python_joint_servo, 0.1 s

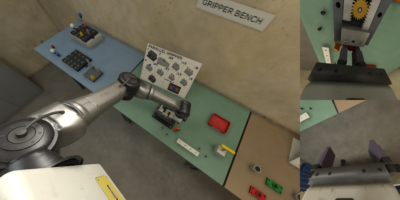R joints -32 104 7 120 88 -63 35, 368 -456 366, 0 0 -100, 0 -100 0, 94. L joints 56 19 -96 73 -117 66 -20, 508 88 106, 0 0 -100, 99 16 0, 16. Torso joints 630. Base. Head 45 64. Camera 204 44 898, 31 31 -90, 71 -71 0
right.servo_j([-0.550, 1.809, 0.125, 2.098, 1.531, -1.092, 0.617])
right.gripper.move(0.094)
left.servo_j([0.985, 0.337, -1.670, 1.268, -2.050, 1.150, -0.346])
left.gripper.move(0.016)
torso.move(0.630)
base.move(0.000, 0.000, 0.000)
head.move(0.784, 1.119)

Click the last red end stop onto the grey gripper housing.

left.servo_j([0.981, 0.334, -1.671, 1.258, -2.051, 1.144, -0.350])
left.gripper.move(0.008)
base.move(0.000, 0.000, -0.001)
